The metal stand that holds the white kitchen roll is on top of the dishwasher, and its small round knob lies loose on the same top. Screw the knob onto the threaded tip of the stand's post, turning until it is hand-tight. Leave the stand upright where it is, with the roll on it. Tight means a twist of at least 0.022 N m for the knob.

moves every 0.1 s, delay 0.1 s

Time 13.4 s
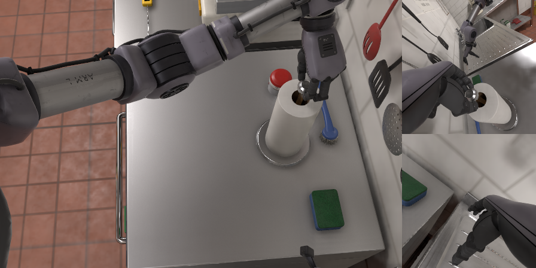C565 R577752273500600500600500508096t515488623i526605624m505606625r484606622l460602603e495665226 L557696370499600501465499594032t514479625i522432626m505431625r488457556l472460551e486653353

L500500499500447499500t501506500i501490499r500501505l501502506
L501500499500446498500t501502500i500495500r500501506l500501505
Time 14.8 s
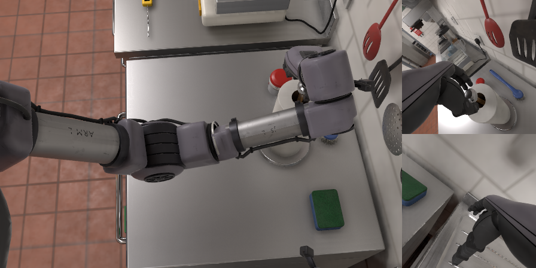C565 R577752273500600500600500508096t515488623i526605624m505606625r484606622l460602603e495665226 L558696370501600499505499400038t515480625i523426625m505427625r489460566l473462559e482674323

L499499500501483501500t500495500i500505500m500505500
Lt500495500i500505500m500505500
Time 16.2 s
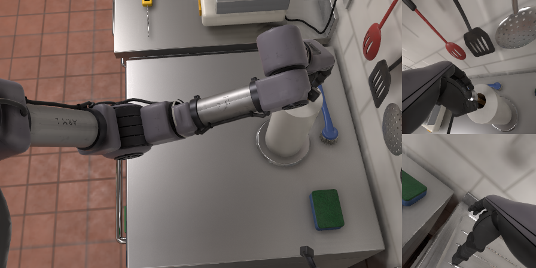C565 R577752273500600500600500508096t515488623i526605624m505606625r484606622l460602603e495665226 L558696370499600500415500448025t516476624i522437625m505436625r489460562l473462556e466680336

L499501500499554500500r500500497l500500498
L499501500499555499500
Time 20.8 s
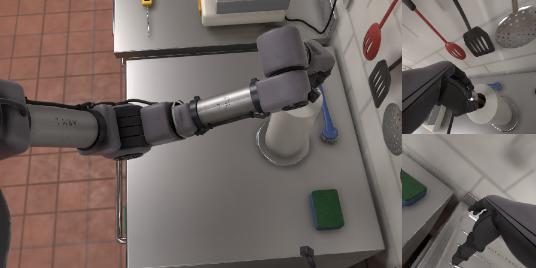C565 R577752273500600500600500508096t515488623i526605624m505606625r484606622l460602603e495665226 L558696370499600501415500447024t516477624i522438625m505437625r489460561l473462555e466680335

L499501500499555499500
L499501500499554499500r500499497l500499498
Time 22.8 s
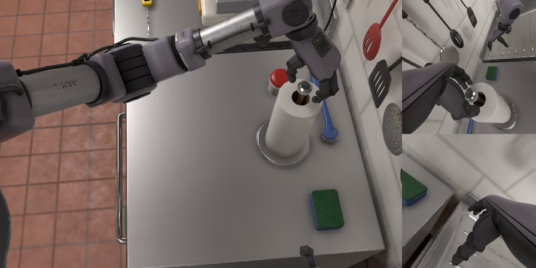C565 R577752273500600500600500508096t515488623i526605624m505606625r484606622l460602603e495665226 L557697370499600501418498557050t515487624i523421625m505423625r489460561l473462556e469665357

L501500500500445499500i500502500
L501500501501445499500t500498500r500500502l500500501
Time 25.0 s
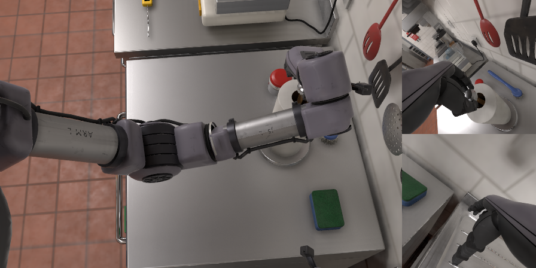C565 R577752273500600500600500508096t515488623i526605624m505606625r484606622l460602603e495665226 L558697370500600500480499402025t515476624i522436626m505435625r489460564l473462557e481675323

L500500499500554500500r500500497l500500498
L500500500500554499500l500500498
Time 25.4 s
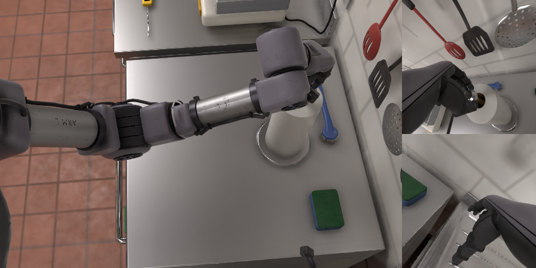C565 R577752273500600500600500508096t515488623i526605624m505606625r484606622l460602603e495665226 L558697370499600501415500448025t515477624i522437625m505436625r489460561l473462555e466680335

L499500500499554500500r500499497l500499498
L499500500499555499500
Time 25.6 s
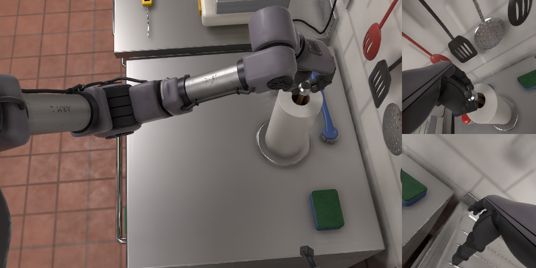C565 R577752273500600500600500508096t515488623i526605624m505606625r484606622l460602603e495665226 L558697369499600501401499486025t516477624i522437625m505436625r489460559l473462554e461678345

L499501501499554499500
L499501501499554500500t499491499i500503500m500504499r500499499l500499499
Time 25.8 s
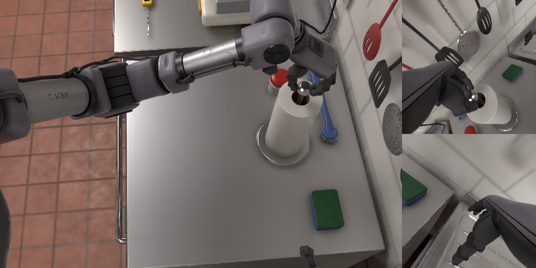C565 R577752273500600500600500508096t515488623i526605624m505606625r484606622l460602603e495665226 L558697369500600501404499527025t516477624i522437625m505436625r488459557l473462553e460673354

L499500501499554501500
L499500502499554501500
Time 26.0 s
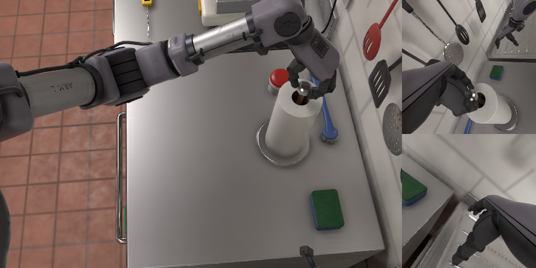C565 R577752273500600500600500508096t515488623i526605624m505606625r484606622l460602603e495665226 L557697369500600501422499563025t516477625i522437625m505436625r488458557l473461552e465667357

L499501502499553500500
L499501501499543500500
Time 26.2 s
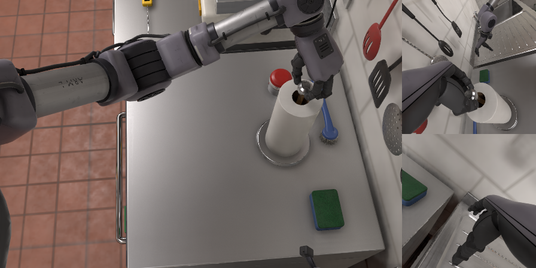C565 R577752273500600500600500508096t515488623i526605624m505606625r484606622l460602603e495665226 L557697370500600501453499588025t516476625i522436626m505436625r488458557l472461552e475661356

L499501500499532501500
L500500499500517501500t496493498i500506498m500505498r500499500l500499499
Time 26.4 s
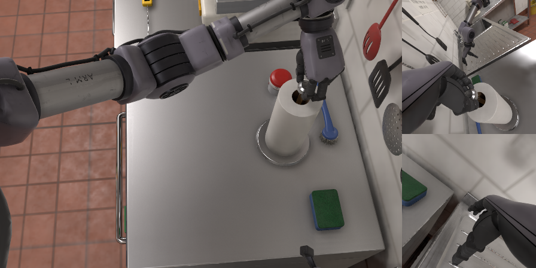C565 R577752273500600500600500508096t515488623i526605624m505606625r484606622l460602603e495665226 L557697370501600500480500598025t518476625i522436626m505436625r488458557l472461552e486653353

hold
L499500499500501501500
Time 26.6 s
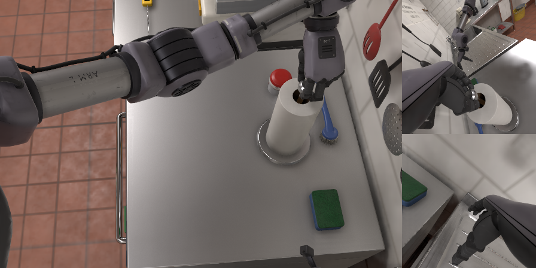C565 R577752273500600500600500508096t515488623i526605624m505606625r484606622l460602603e495665226 L557697370501600500490500599025t517477625i522437625m505437625r488458557l472460551e491648351

L499500499t497490498i500502499m500503499
L500500499t498493499i500501500m500502500
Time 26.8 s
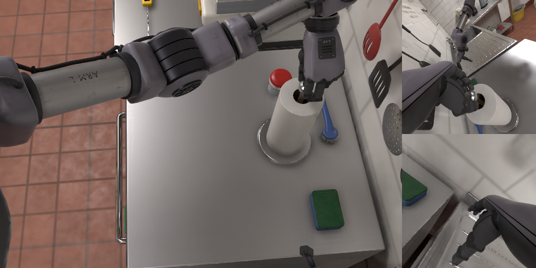C565 R577752273500600500600500508096t515488623i526605624m505606625r484606622l460602603e495665226 L557697370501600500490500600025t516478625i522438625m505437625r488457557l472460551e491648351

L500500499500502501500t500498500i500501500m500501500
L500500499500503500500t501500500i500499500m500500499
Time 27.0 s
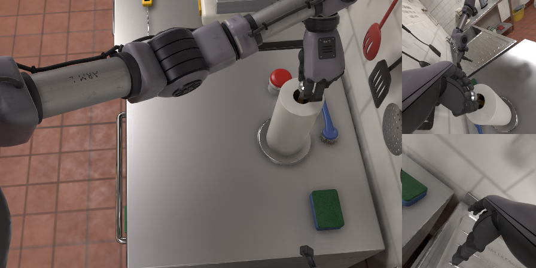C565 R577752273500600500600500508096t515488623i526605624m505606625r484606622l460602603e495665226 L557697370500600500490500600026t516478625i522437625m505437625r488457557l472460551e491648351

L500500499500502500500t500501500m500500499
Li500498500m500499500
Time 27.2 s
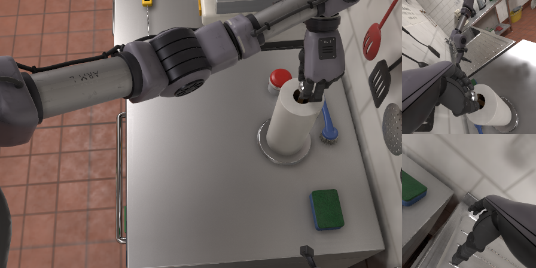C565 R577752273500600500600500508096t515488623i526605624m505606625r484606622l460602603e495665226 L557697369500600500492500600027t517479625i522437625m505436625r488457557l472460551e492647350

Lt499501500i500498500m500498500
L500497500t500503499i500496500m500496500
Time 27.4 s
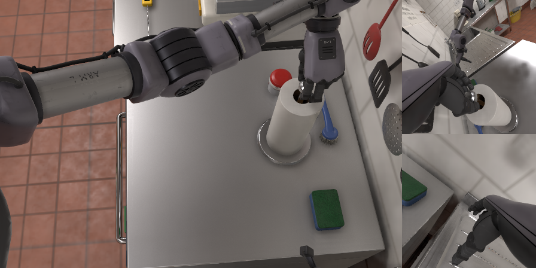C565 R577752273500600500600500508096t515488623i526605624m505606625r484606622l460602603e495665226 L557697369500600500493500600029t516480625i522436625m505436625r488457557l472460551e492647350

L500487500500498500500t499506499i501491500m500490500r500501503l500501503
L500475500500494500500t499509499i501487500m500488500r500502506l501502505
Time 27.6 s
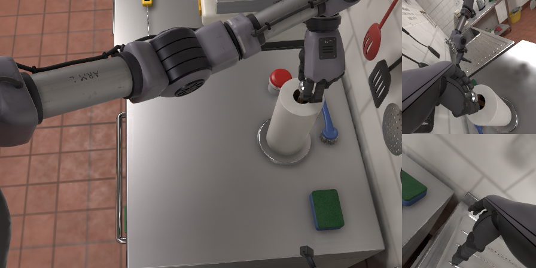C565 R577752273500600500600500508096t515488623i526605624m505606625r484606622l460602603e495665226 L557696369500600500492500600033t516482625i522434625m505433625r488457557l472460551e492647350

L498467501500488500500t499509500i501486500m500487500r500502507l501502506
L492466501500483500500t499509500i501487500m500488500l500501505
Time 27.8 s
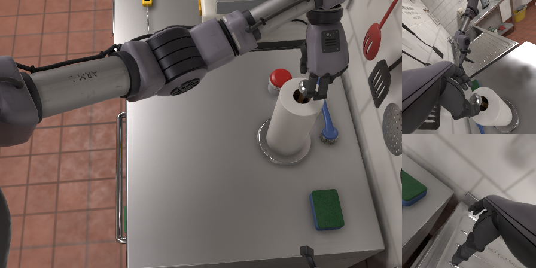C565 R577752273500600500600500508096t515488623i526605624m505606625r484606622l460602603e495665226 L557689369500600500486500599047t515487624i523426625m505425625r488459561l473461555e490648352

L479477500500481500500i501491500m500491500r500501504
L468488500499480500500t500502500l500500502
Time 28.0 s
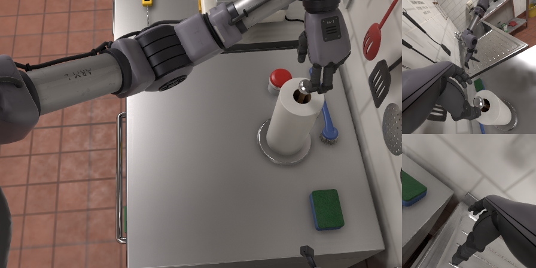C565 R577752273500600500600500508096t515488623i526605624m505606625r484606622l460602603e495665226 L555682369500600501473499596059t515492624i524418625m505418625r489459564l473462558e485651356

L462495499499481500500t500499500
L461497499499481500500
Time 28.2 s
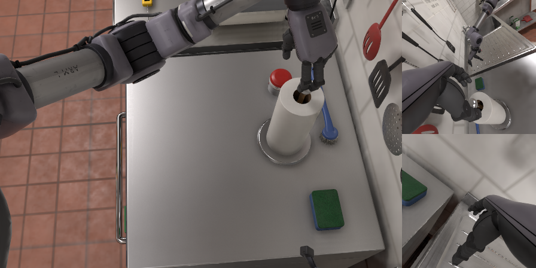C565 R577752273500600500600500508096t515488623i526605624m505606625r484606622l460602603e495665226 L547680369500600501459499591064t515493624i524415625m505415625r489460566l473462559e473656363

L463498498499482500500
L469498498498485500500
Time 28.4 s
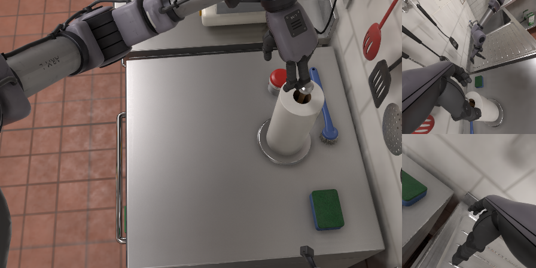C565 R577752273500600500600500508096t515488623i526605624m505606625r484606622l460602603e495665226 L538680369500600502446498584063t515492624i524415625m505414625r489460566l473462559e457657372

L483499499498492500500
L495500500
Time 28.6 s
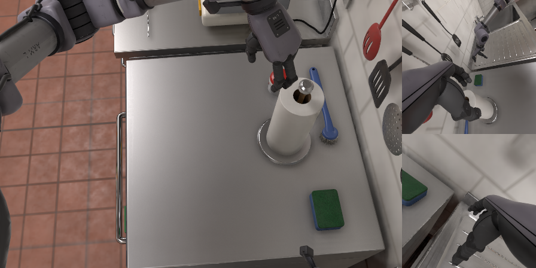C565 R577752273500600500600500508096t515488623i526605624m505606625r484606622l460602603e495665226 L532679368499600501439499579063t515492624i524415625m505414625r489460566l473462559e444651380

hold
hold
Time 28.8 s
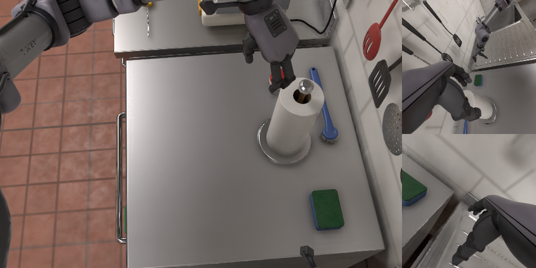C565 R577752273500600500600500508096t515488623i526605624m505606625r484606622l460602603e495665226 L532679368500600501438499579063t515492624i524415625m505414625r489460566l473462559e441648381

hold
hold
